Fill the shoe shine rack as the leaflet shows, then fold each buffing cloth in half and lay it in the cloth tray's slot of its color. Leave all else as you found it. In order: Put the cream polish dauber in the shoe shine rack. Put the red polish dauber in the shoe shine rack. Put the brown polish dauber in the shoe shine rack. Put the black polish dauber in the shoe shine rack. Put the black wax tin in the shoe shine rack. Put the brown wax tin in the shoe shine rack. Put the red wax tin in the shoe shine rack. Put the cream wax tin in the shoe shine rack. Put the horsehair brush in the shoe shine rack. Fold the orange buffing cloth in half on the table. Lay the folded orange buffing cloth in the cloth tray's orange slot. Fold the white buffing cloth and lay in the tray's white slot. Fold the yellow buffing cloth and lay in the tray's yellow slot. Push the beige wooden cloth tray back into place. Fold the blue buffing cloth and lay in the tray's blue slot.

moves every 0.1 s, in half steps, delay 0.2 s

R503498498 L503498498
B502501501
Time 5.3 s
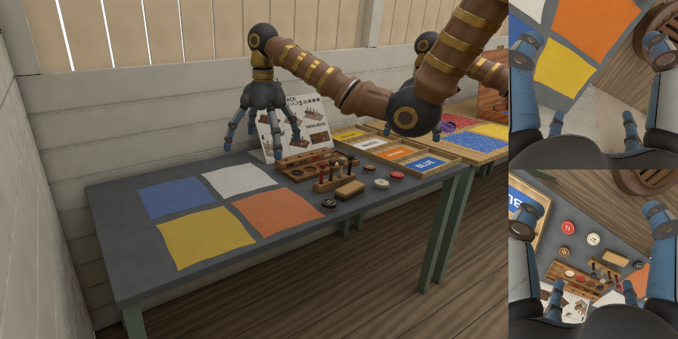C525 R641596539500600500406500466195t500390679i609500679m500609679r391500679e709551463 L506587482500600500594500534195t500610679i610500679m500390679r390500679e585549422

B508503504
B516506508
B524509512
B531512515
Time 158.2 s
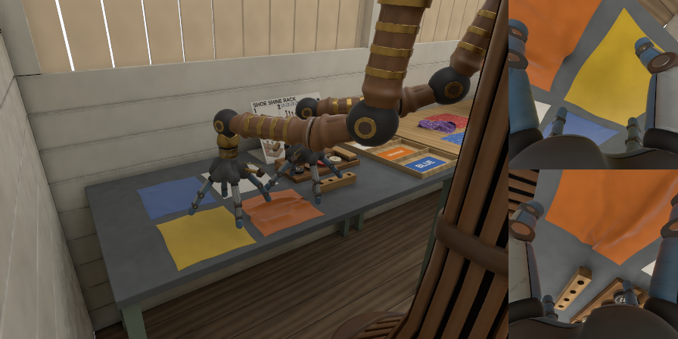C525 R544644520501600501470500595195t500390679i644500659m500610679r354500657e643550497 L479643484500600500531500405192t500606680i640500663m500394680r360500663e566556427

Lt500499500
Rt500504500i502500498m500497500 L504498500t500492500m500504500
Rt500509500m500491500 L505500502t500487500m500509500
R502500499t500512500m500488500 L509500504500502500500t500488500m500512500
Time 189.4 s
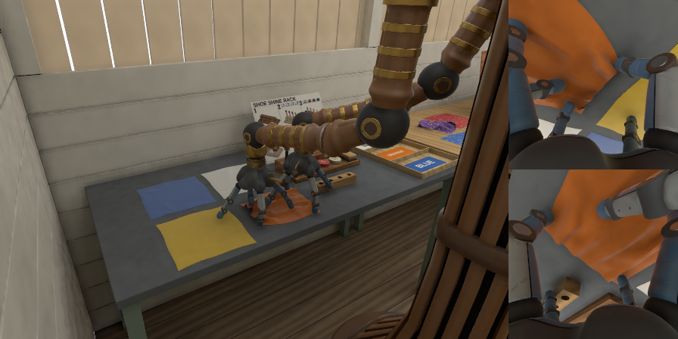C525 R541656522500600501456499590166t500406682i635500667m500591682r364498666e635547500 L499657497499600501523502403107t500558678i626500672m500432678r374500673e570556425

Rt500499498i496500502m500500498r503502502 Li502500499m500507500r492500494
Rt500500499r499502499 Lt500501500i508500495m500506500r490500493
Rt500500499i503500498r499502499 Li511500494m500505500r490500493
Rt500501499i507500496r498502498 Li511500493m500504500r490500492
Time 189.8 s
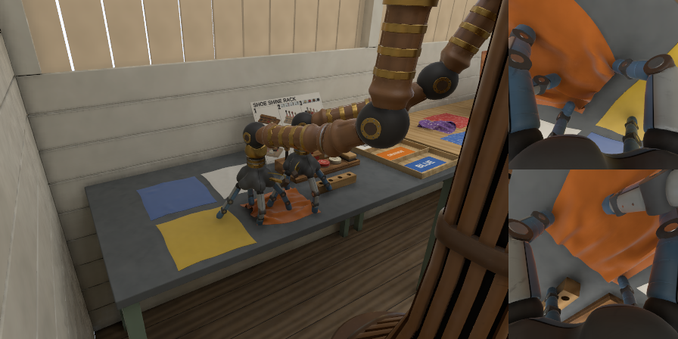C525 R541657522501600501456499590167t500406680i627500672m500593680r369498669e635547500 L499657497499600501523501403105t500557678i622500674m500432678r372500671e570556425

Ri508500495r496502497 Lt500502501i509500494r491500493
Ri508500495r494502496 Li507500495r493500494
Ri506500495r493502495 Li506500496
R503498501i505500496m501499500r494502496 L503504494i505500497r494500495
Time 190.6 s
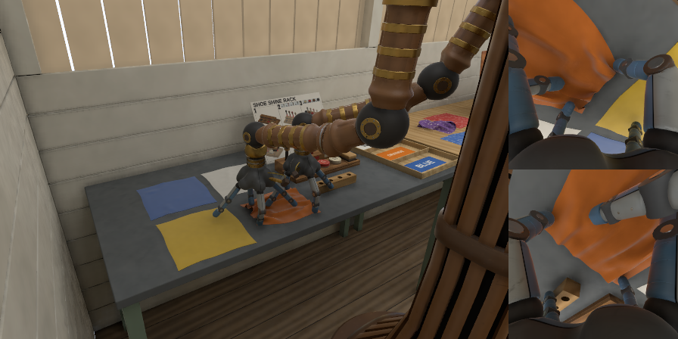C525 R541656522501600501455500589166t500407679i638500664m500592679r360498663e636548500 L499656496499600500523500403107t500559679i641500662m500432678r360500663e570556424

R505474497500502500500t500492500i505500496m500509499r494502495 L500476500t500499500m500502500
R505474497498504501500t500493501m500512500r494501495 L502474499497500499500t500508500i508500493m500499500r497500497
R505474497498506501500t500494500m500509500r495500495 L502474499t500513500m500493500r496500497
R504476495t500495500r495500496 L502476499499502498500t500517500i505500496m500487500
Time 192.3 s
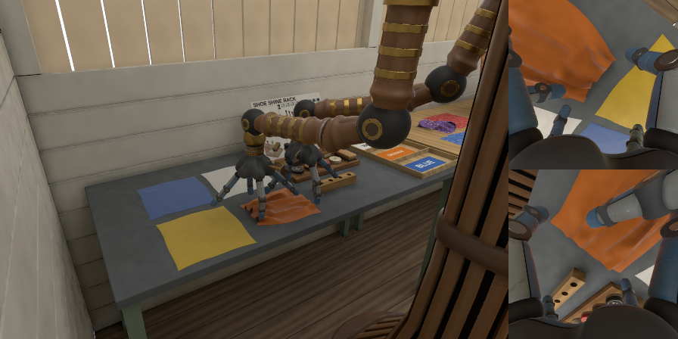C525 R541646522500600500460501592179t500400679i644500659m500599679r354500657e640549499 L499647497501600498523498403140t500579679i646500658m500419679r357500660e570556425

R493500520t500502500m500496500 L494498515t500499500m500504500
R492498523t500503500m500496500 L491498517t500497500m500505500
R492496523t500504500m500496500 L492496518t500497500
R492496523m500496500 L494498517t500497500m500505500
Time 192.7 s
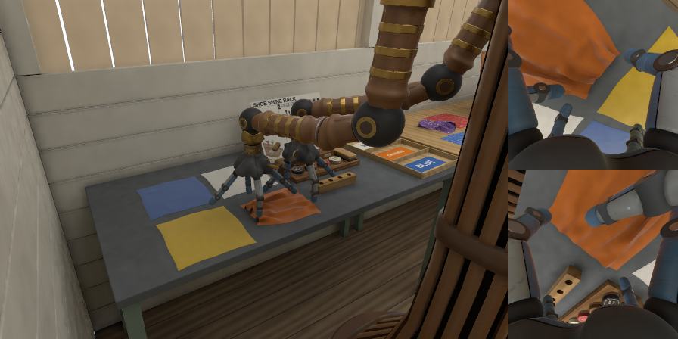C525 R540646525500600500460501592173t500402679i644500659m500595679r354500657e637548501 L497647500501600498523498403136t500579679i646500658m500423679r357500660e568556428

R491496521t500503500m500495500 L493498516t500497500m500505500
R493498520t500503500m500495500 L491498517t500496500m500505500
R495500519t500503500m500495500 L493498516t500496500m500505500
R493500520501500502500t500503500m500495500 L494498517t500496500m500505500
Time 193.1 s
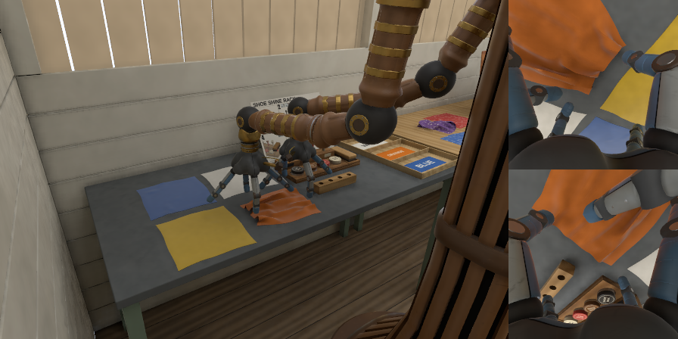C525 R537646530500600499460501592163t500407679i644500659m500590679r354500657e633546503 L494646504501600498523498403126t500575679i646500658m500429679r357500660e565555432

R494500522t500503500m500495500 L492498518t500495500m500505500
R494498522t500504500m500495500 L493498516t500495500m500505500
R494498522t500504500m500495500 L493498516t500495500m500505500
R494498522t500504500m500495500 L491496517503500501500t500495500m500505500
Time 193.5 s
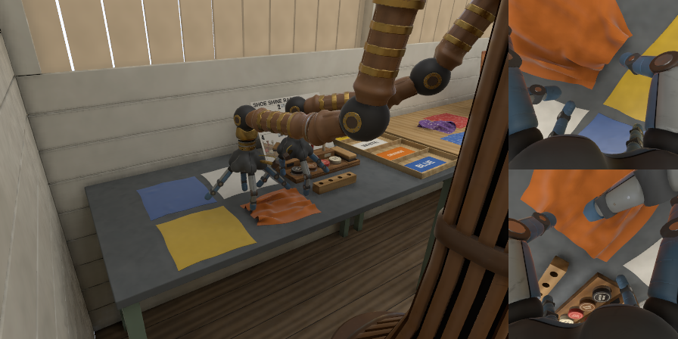C525 R535646536500600500460500592152t500412679i644500659m500583679r354500657e630544506 L492647508501600498523498403113t500568679i646500658m500435679r357500660e562555435

R494498522t500504500m500495500 L493498516t500495500m500505500
R493498520t500504500m500495500 L494502515t500495500m500506500
R493502520t500504500m500495500 L494502517t500495500m500506500
R495506519t500504500m500495500 L493506516t500495500m500506500
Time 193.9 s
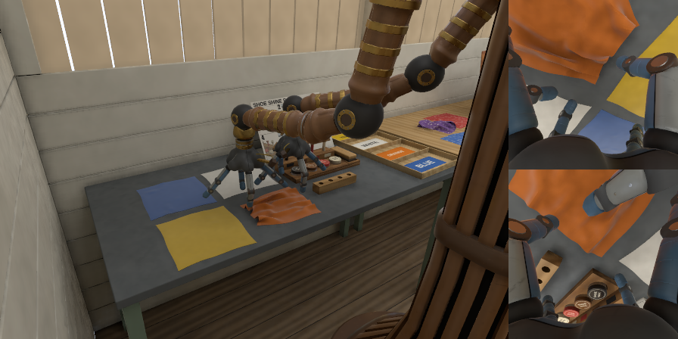C525 R533646540500600500460500592142t500416679i644500659m500578679r354500657e627542508 L490647512501600499523499403103t500563679i646500658m500440679r357500660e560554438

R494508517t500504500m500495500 L495512512t500495500m500506500
R496514514t500504500m500495500 L498514508t500494500m500506500
R500518509t500504500m500495500 L498514505t500494500m500506500
R501520506t500503500m500495500 L502516503t500494500m500506500
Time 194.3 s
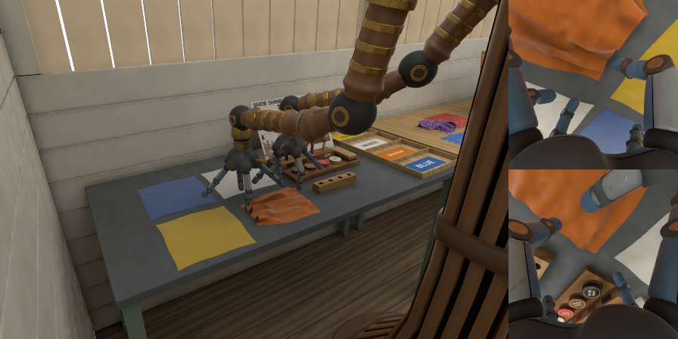C525 R531648544500600500460500592132t500421679i644500659m500572679r354500657e622539511 L488649515501600499523499403089t500556679i646500658m500447679r357500660e557553441

R502520503t500504500m500495500 L501516502t500494500m500506500
R502516503t500505500m500495500 L501514502t500494500m500506500
R503512501t500505500m500495500 L501510502t500494500m500506500
R503508501t500505500m500495500 L500506500t500494500m500506500
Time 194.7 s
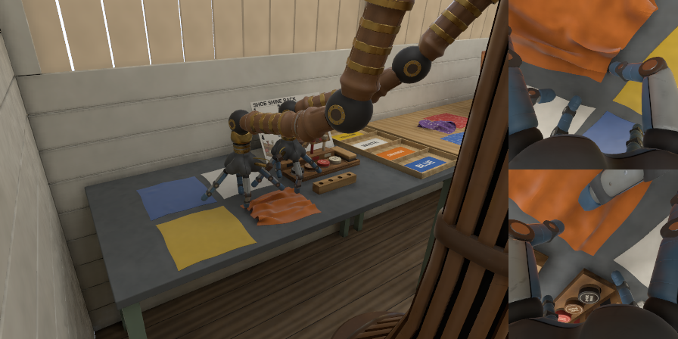C525 R531653546500600500460500592121t500426679i644500659m500567679r354500657e618536513 L488653516501600499523499403074t500548679i646500658m500454679r357500660e556553443

R501502502t500505500m500495500 L500502500501500502500t500494500m500506500
R502500499t500505500m500495500 L502500499t500494500m500506500
Rt500505500m500495500 Lt500495500m500506500
Rt500505500m500495500 Lt500494500m500506500
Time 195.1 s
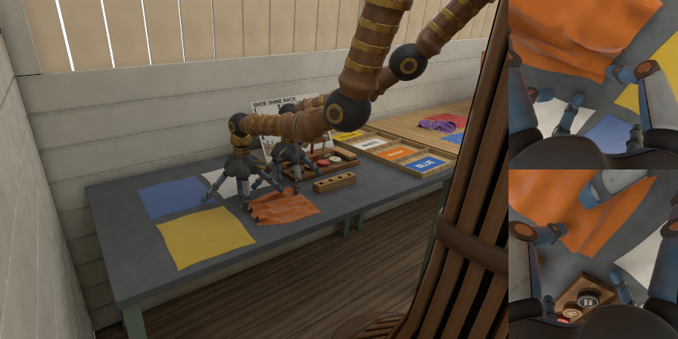C525 R530655546500600500460500592108t500433679i644500659m500560679r354500657e617535513 L487655516500600500523500403058t500540679i646500658m500462679r357500660e556553443

Rt500505500m500495500 Lt500494500m500506500
Rt500505500m500495500 Lt500494500m500506500
Rt500505500m500495500 Lt500494500m500506500
Rt500505500m500495500 Lt500494500m500506500
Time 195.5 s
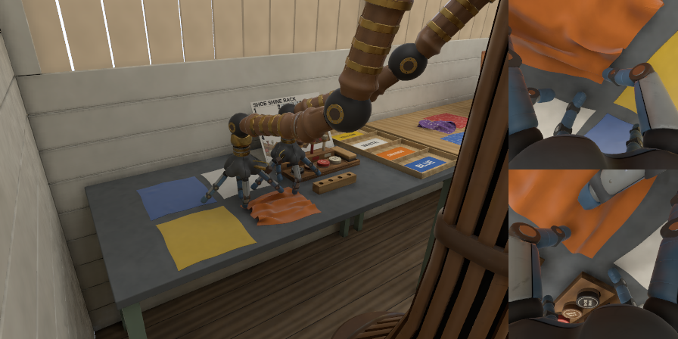C525 R530655546500600500460500592097t500438679i644500659m500555679r354500657e617535513 L487655516500600500523500403045t500533679i646500658m500468679r357500660e556553443

Rt500505500m500495500 Lt500494500m500506500
Rt500505500m500495500 Lt500494499m500507499
Rt500505500m500495500 Lt500494500m500507499
Rt500505500m500495500 Lt500495500m500506499
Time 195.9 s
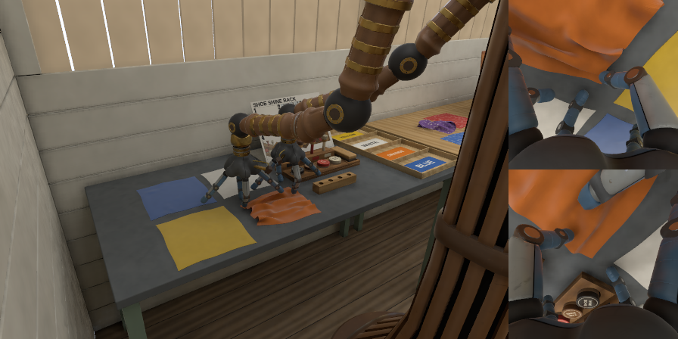C525 R530655546500600500460500592083t500446679i644500659m500549679r354500657e617535513 L487655516500600500523500403029t500525679i646500658m500476679r357500660e556553443

Rt500505500m500495500 Lt500495500m500505500
Rt500505500m500495500 Lt500495500m500505500
Rt500505500m500495500 Lt500495500m500505500
Rt500505500m500495500 Lt500495500m500505500
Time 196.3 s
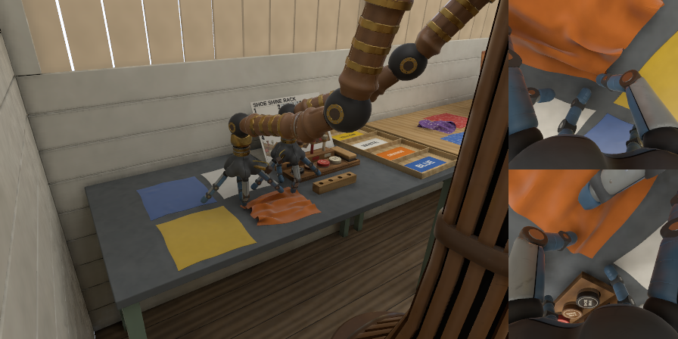C525 R530655546500600500460500592072t500451679i644500659m500543679r354500657e617535513 L487655516500600500523500403017t500519679i646500658m500482679r357500660e556553443

Rt500505500m500495500 Lt500498499m500502499
Rt500505500m500495500 Lt500495497i499500501m500508496r498500498
Rt500505500m500495500 Lt500498500i500500499m500501500r497500497
Rt500505500m500495500 Lt500496498i499500501m500506497r498500498
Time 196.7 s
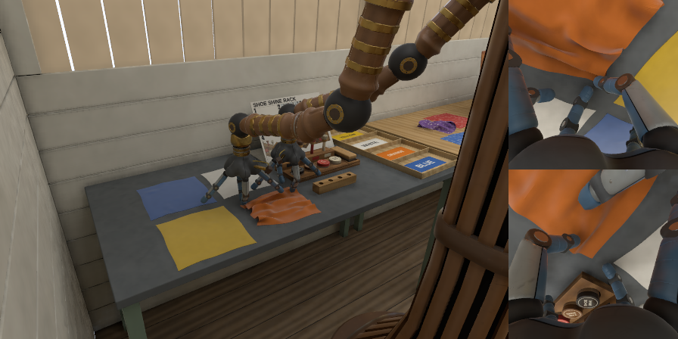C525 R530655546500600500460500592060t500458679i644500659m500538679r354500657e617535513 L487655516500600500523500403007t500514678i646500658m500487678r357500660e556553443

Rt500505500m500495500 Lt500493496i495500504m500511493r501500501
Rt500505500m500495500 Lt500488493i492500506m500518489r505500504
Rt500505500m500495500 Lt500491495i492500506m500514491r508500506
Rt500505500m500494500 Lt500490495i492500506m500514491r508500506
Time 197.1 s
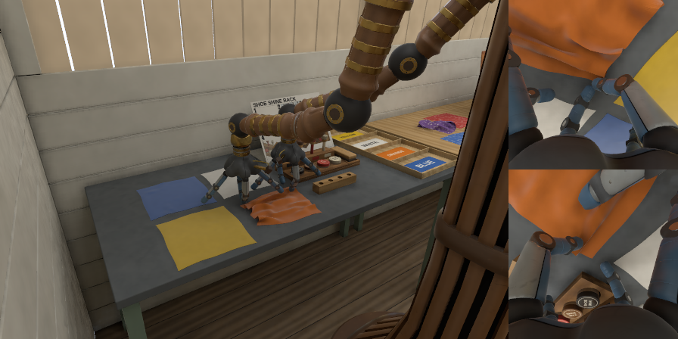C525 R530655546500600500460500592048t500464679i644500659m500532679r354500657e617535513 L487655516500600500523500403000t500509676i643500661m500494675r359500662e556553443

Rt500505500m500494500 Lt500491495i492500505r508500506
Rt500505500m500494500 Lt500492495i492500505m500512492r508500505
Rt500505500m500494500 Lt500503503i512500491m500494504r487500489
Rt500505500m500494500 Li512500491
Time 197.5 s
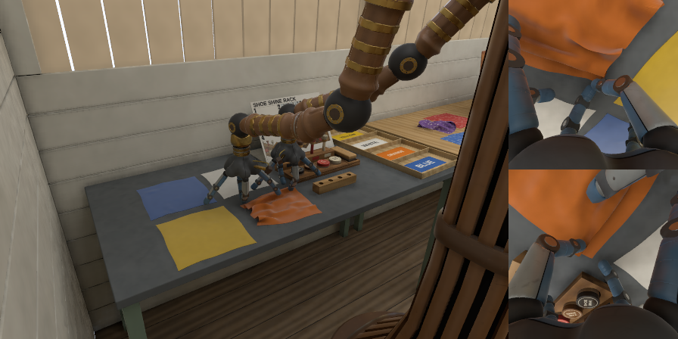C525 R530655546500600500460500592035t500470679i644500659m500525679r354500657e617535513 L487655516500600500523500403000t500508676i632500668m500494675r368500669e556553443

Rt500506500m500494500 Lt500503502i512500491r487500490
Rt500506500m500494500 Li505500495r494500495
Rt500506499m500493499 Li504500497
Rt500506500m500494499 Lr499500499
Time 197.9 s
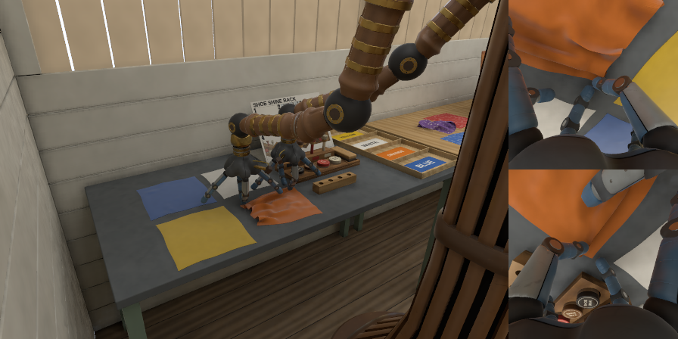C525 R530655546500600500460500592022t500477679i644500659m500519680r354500657e617535513 L487655516500600500523500403003t500512679i644500660m500489679r355500659e556553443

Rt500505500
Rt500505500
Rt500501499
Rt500505497i500500499m500492496r503500502
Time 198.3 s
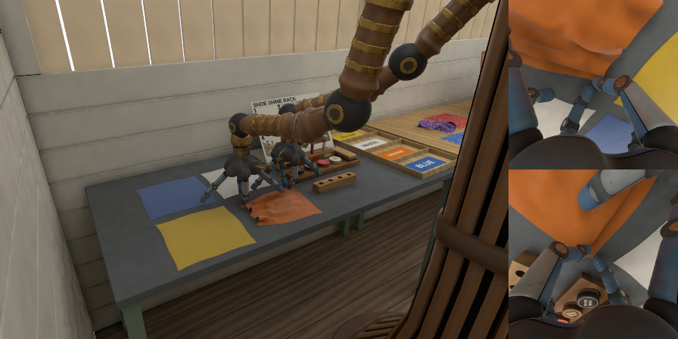C525 R530655546500600500460500592009t500484679i644500659m500512679r354500657e617535513 L487655516500600500523500403004t500512679i647500657m500489679r354500657e556553443

Rt500501499i502500498m500499499r500499500 L502500499
Rt500506498i501500499m500492496r503500502 L502504499
Rt500509495i498500501m500488492r505500505
Rt500513492i494500505m500482488r508500506 L504502500
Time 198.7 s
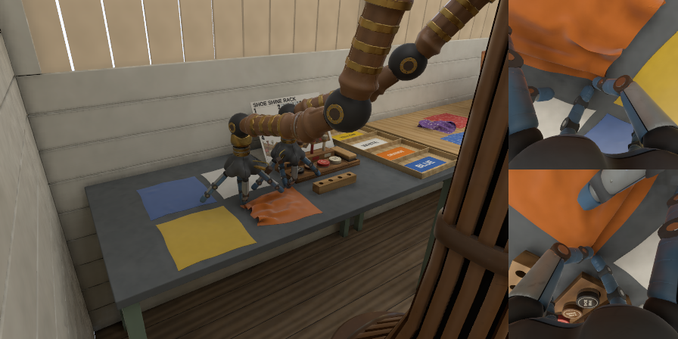C525 R530655546500600500460500592001t500487677i642500661m500508677r355500658e617535513 L487655516500600500523500403004t500512679i646500657m500489679r354500657e556553444

Rt500510494i493500506m500486491r508500506 L503502501
Rt500508495i494500504m500488492r508500506 L502502499
Ri495500503r508500505 L502502499
Ri495500503r508500505 L503504501
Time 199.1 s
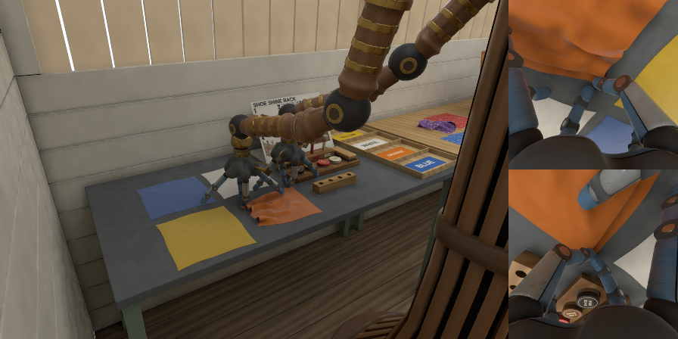C525 R530655546500600500460500592000t500491676i633500668m500505675r364500666e617535513 L487657516500600500523500403004t500512679i646500657m500489679r354500657e555553444

Rt500508496i493500504m500489493r508500505 L499504503
Ri492500504r508500505 L497504506
Rt500507496i493500504r509500505 L493504508
Rt500497503i515500490m500507504r485500490 L491502509
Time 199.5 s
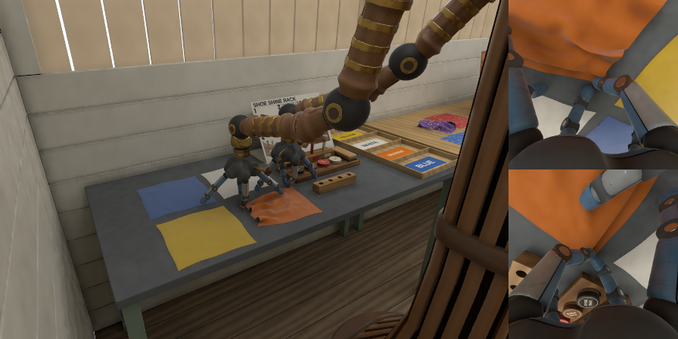C525 R531655546500600500460500592000t500491676i625500673m500505675r374500672e617535513 L487657517500600499523499403004t500513679i646500657m500489679r354500657e555552445

Rt500499501i522500485m500502501r478500485 L490502510t500498499
Rt500498502i516500489m500506503r481500487 L491502509
Ri510500492r490500492 L493502508t500498499
L495500507t500498499
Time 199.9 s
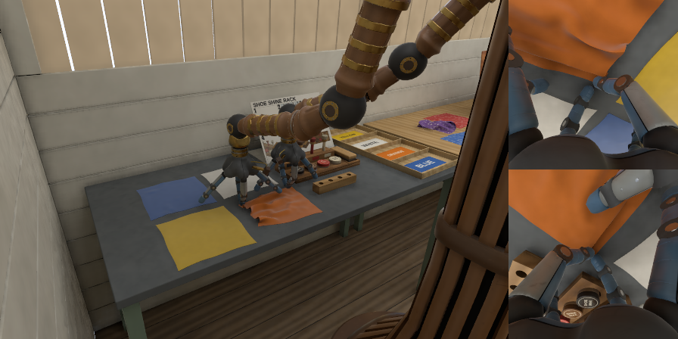C525 R530655546500600500460500592000t500489678i640500663m500508677r360500663e616535513 L485657518500600499523499403004t500513679i646500657m500489679r354500657e553551447

L495500507
L495500507t500498500
L493500508m499498501
L495500507t500499500m499497501
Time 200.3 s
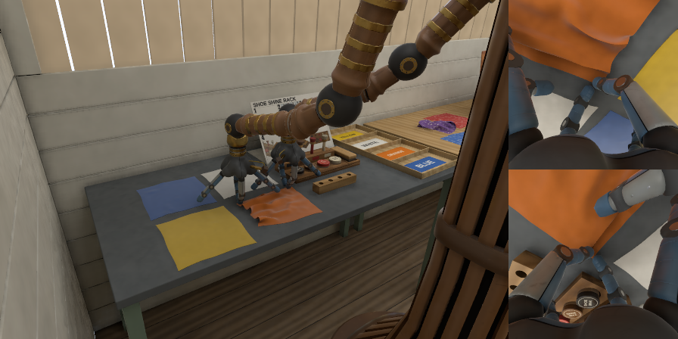C525 R530655546500600500460500592004t500488679i644500659m500512679r354500658e617535513 L483657520500600499523499403002t500511678i646500657m501490678r354500657e551551449

Lm499499501
hold
L502502499m500499501
hold
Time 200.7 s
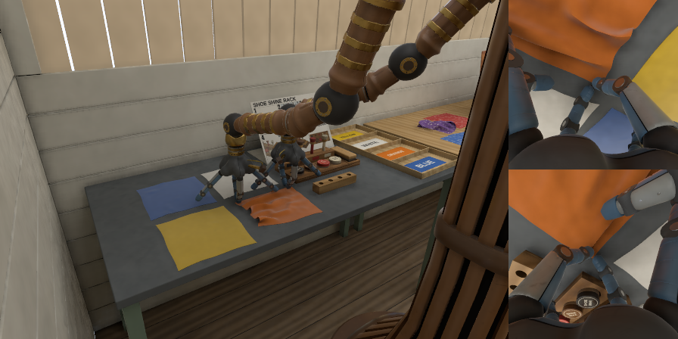C525 R530655546500600500460500592004t500488679i644500659m500512679r354500658e617535513 L482657521500600500523499403001t500511679i646500657m500489679r354500657e550550450

Rt500495500m500505500 Lt500501500
Rt500493500m500507500 Lm499497501
hold
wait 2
Lm499497501
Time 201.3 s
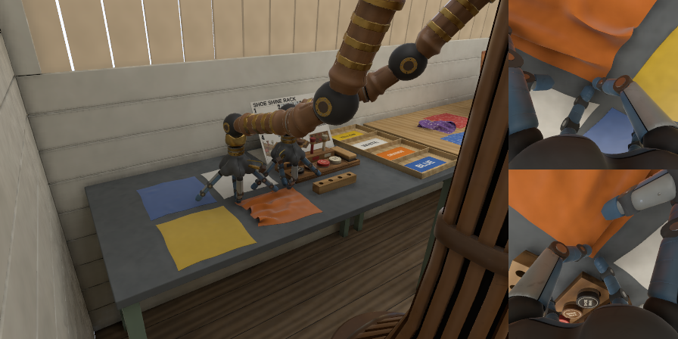C525 R530655546500600500460500592016t500482679i644500659m500518678r354500658e617535513 L482657521500600500523500403002t500511678i646500657m500489678r354500657e550550450

R503494501 L503498498t500501501m499496501
R502486499 L503490498
R504476495 L503476496t500501501
R509468491500502500500 L503462494m500501500
R515468482500504500500 L510462485m501502500
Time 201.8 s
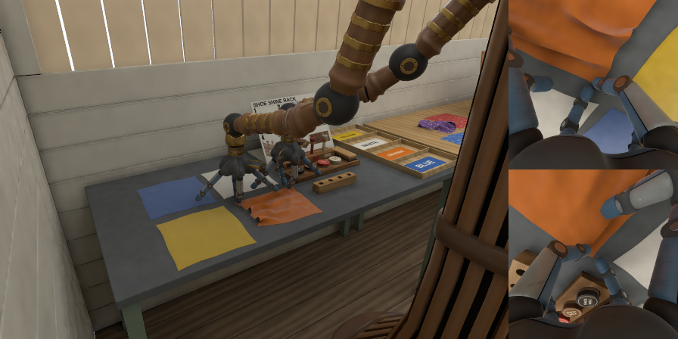C525 R530653546500600500460500592018t500481679i644500659m500519679r354500658e619537512 L482655521500600500523500403007t500512679i646500657m499486679r354500657e551551449

R523480467500506500500 L521472468
R529492454500506500500 L528484452t500500499
R531496448500504500500 L529494449
R531498448500504500500 L529498449m500501500
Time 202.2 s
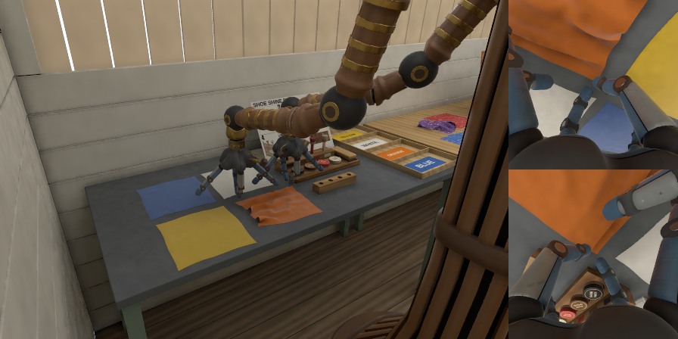C525 R534648541500600500463500593018t500481679i644500659m500519679r354500658e628543507 L485649516500600500523500403005t500512679i646500657m500487679r354500657e557553441

R532500450499506498500 L529500449
R532502450 L531500448
R533500447500504500500 L532498450
R531498448500506500500 L533498449
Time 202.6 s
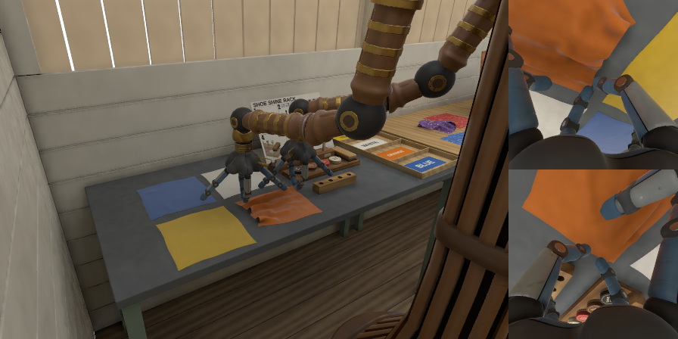C525 R540648530500600500467500594018t500481679i644500659m500519679r354500658e637548501 L491648505500600500523500403004t500512679i646500657m500488679r354500657e565555431

R529498449500506500500 L533500449
R529500449500504500500 L533500447
R531500448500504500500 L531500448
R529504449498506501500 L531502448
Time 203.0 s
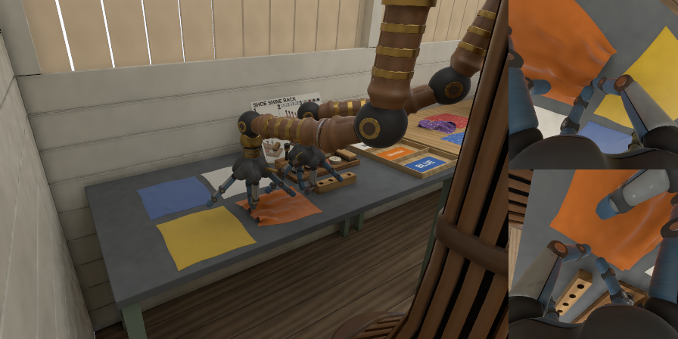C525 R546648518500600500471500596018t500481679i644500659m500519679r354500658e646552495 L498648494500600500523500403004t500512679i646500657m500488679r354500657e572556422

R528512452 L530506451
R522520462499504498500 L523514460
R512528480500504500500 L512524477
R503530494500504500500 L506528490
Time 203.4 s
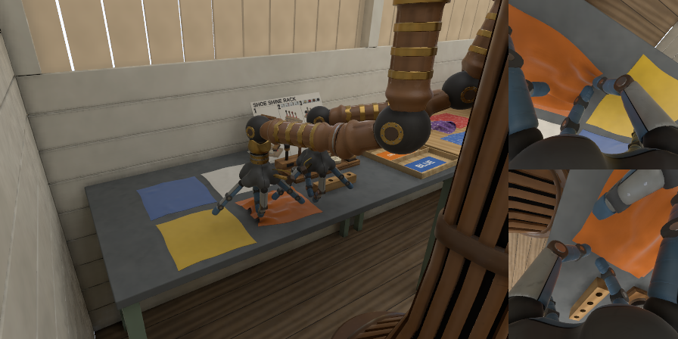C525 R552650508500600500474500597018t500481679i644500659m500519679r354500658e652553492 L504649483500600500523500403004t500512679i646500657m500488679r354500657e579555413

R502522499 L502522499
R502510499 L501512502
hold
hold
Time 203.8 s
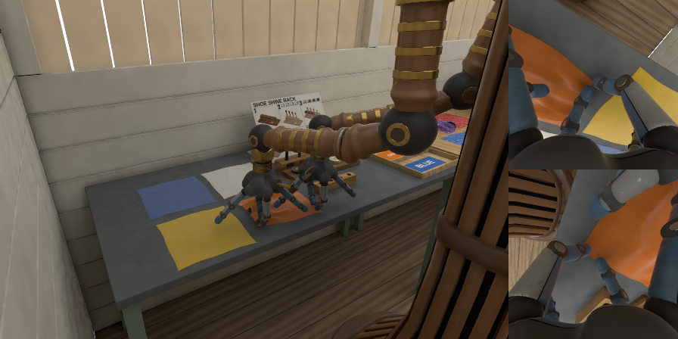C525 R553655506500600500476500597018t500481679i644500659m500519679r354500658e651553492 L505655481500600500523500403004t500512679i646500657m500488679r354500657e579555414

hold
hold
hold
hold
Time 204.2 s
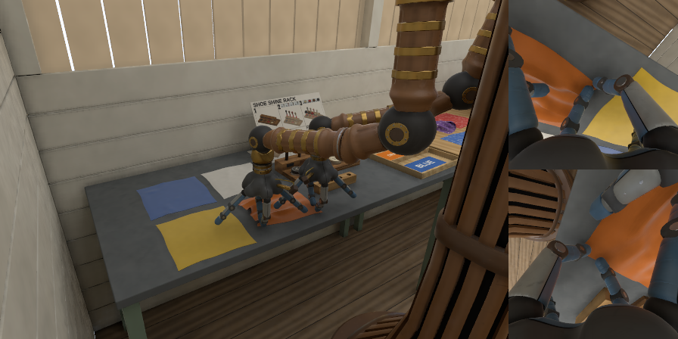C525 R553655506500600500476500597018t500481679i644500659m500519679r354500658e651553492 L505655481500600500523500403004t500512679i646500657m500488679r354500657e579555414

R501502502 L502500499
R503504501 L503502498
L503504498
R503502498 L503504501
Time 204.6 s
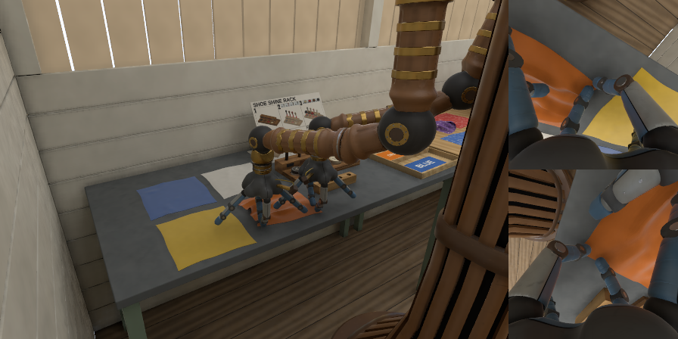C525 R553656506500600500476500597018t500481679i644500659m500519679r354500658e651553492 L505655481500600500523500403004t500512679i646500657m500488679r354500657e579555414

R502504499 L503502501
R502504499 L502502499
R502504499 L502504499
L503504498
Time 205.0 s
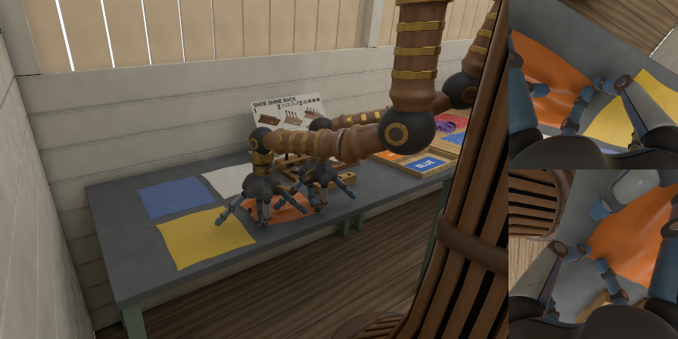C525 R553657506500600500476500597017t500482679i644500659m500519679r354500658e651553492 L505656481500600500523500403003t500512679i646500657m500489679r354500657e579555414

L504502495m499498500
R503502498 L506502490
R507502496 L510502485
R508502493t500498501 L513502482m500499501
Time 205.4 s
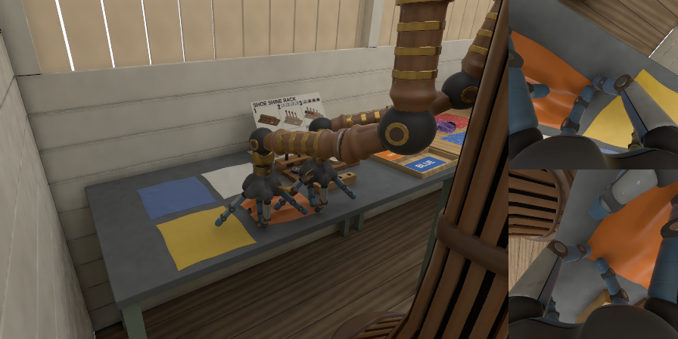C525 R553657506500600500476500597017t500482678i644500659m500519679r354500658e651553492 L505657481500600500523500403004t500512678i646500657m500488678r354500657e579555414

R510502492 L515504478
R511504491 L517504472
R511504491m499499500 L518506471m502504498
R512504489t500496502 L517506472m503506497
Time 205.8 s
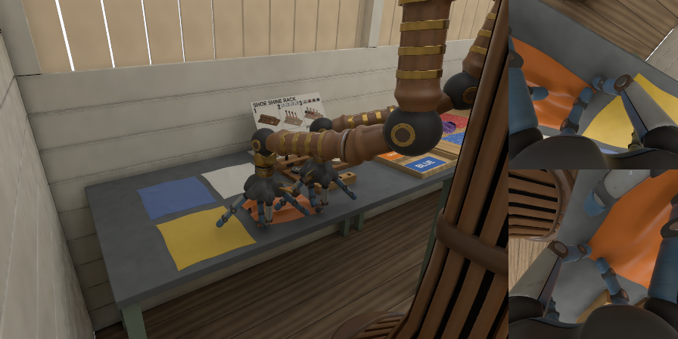C525 R553657505500600500476500597017t500483678i644500659m501520679r354500658e652553492 L507656478499600501523501403009t500512678i646500657m498483681r354500657e582555410

R514504488 L517504472m503507497
R514504488m498498500 L516504475m503507497
R513504490 L515502478
R513506490m498497500 L515502478m502504499
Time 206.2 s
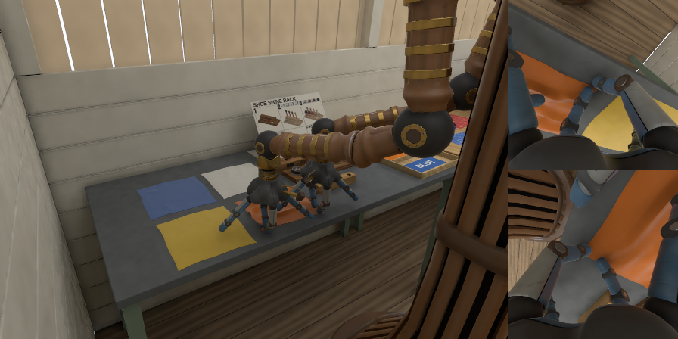C525 R555657503499600500476500597018t500482678i644500659m501520679r354500658e653554491 L509657473500600500523500403004t500512679i646500657m500488679r354500657e585554407

R513506490m497497499 L515502478
R515506489 L513502479
R513506490m497496498 L513502482m501502499
R511504491t500497502 L512504484
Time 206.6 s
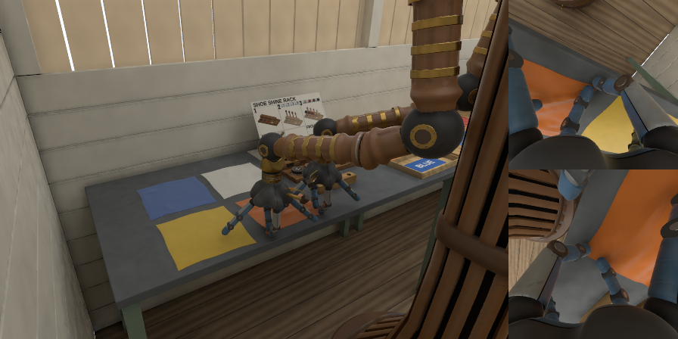C525 R556657502499600500476500597018t500482679i644500659m500519680r354500658e655554490 L512657469500600500523500403003t500512678i646500657m501489679r354500657e587553404

Rt500496502 L509504488
hold
Rt500495502 Lm501502499
Rt500494502
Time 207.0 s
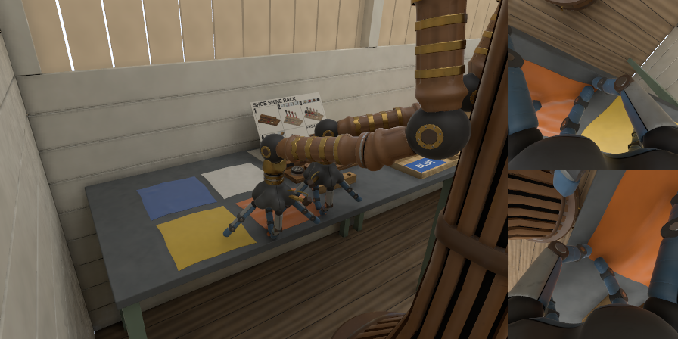C525 R556657501500600500476500597015t500483678i644500659m499517679r354500658e655554490 L513657467500600500523500403004t500512678i646500657m500489679r354500657e588553402

Rt500494503m500500499
hold
R507500496t500494503m500501500 L506500494
R507496496m501502501 L506494494
R505486497 L503484498
R503476501 L500470504m499500500
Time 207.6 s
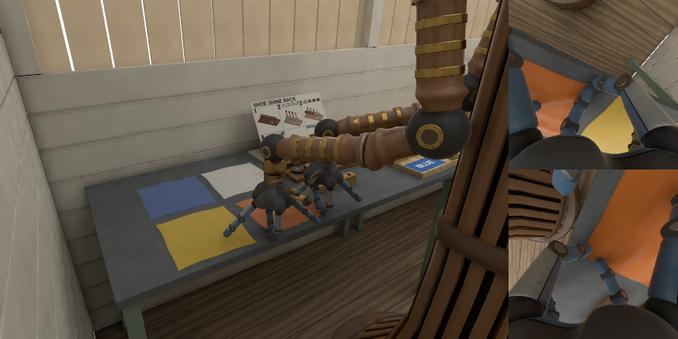C525 R557656501500600500476500597017t500481679i644500659m499517678r354500658e656554490 L513656466500600500523500403003t500512678i646500657m501489678r354500657e589553402

R501476502500502500500t500502499 L501470506m499498501
R501486502t500504498
Rt500504498
hold
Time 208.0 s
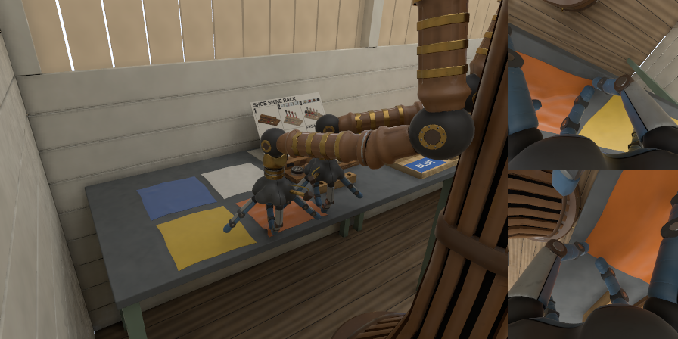C525 R557652501500600500477500597021t500478680i644500659m500519679r354500658e657554490 L513651467500600500523500403003t500512678i646500657m500489678r354500657e589553401

hold
R493494513t500495500m500506500 L494494517t500505500m500494500
R485488527t500489500m500511500 L486492537t500511500m500489500
R482490533500502500500t500485500m500516500 L484494545t500515500m500484500
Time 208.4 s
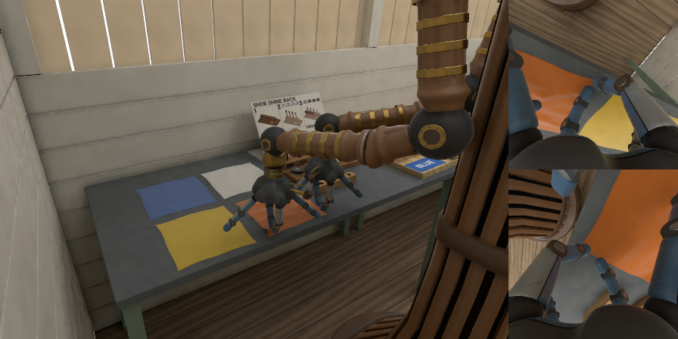C525 R557652502500600500477500597019t500481679i644500659m500519679r354500658e656554490 L513652467500600500523500403004t500512678i646500657m500488679r354500657e588553402

R483496535t500487500m500515501 L484498545t500517500m500482500
R481498536500502500500t500492500 L484496545t500516501m500483501
R483498535 L485496543
R482498533501502502500 L484498541t500505500
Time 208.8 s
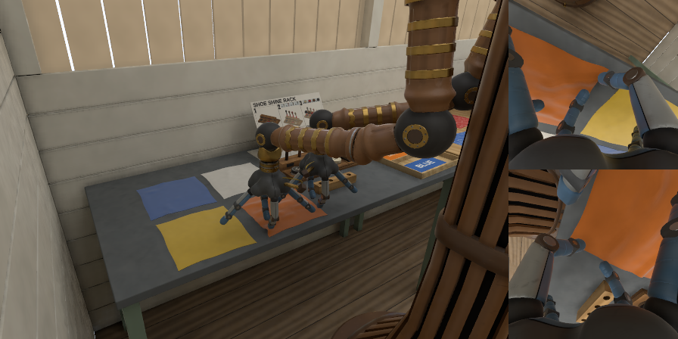C525 R552651509500600500478500598051t500464679i644500659m500535679r354500658e651553493 L509651477500600499523499403039t500530678i646500657m500471678r354500657e582555410

R482500533 L484498541
R480500534500502500500 L483498544
R482502533 L483502544
R485508527 L487508535
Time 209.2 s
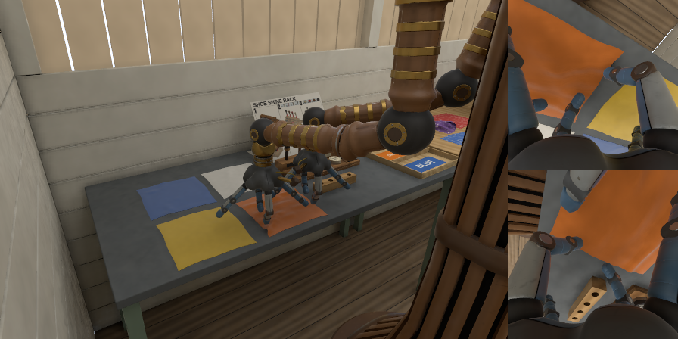C525 R547651518500600500479500598056t500462679i644500659m500538679r354500658e644551496 L504651488500600499523499403055t500538679i646500657m500463679r354500657e576556417

R492514518 L493512524
R496510509501502502500 L498512513
R500508504 L501508506
hold
